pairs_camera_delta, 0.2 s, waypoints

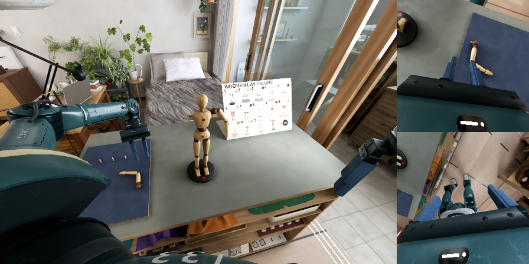R 268 101 207, 0 78 62, 85 32 -40, 110. L -236 101 645, 24 97 5, -95 24 -21, 31. Base. Head 31 38. Camera 571, 0 -78 -62

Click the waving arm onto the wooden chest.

L: position x=-19 y=+39 z=-5 rotation rx=-2.5 ry=-1.5 rz=+1.9 | base forward=+0 left=+0 turn_left=+0.0
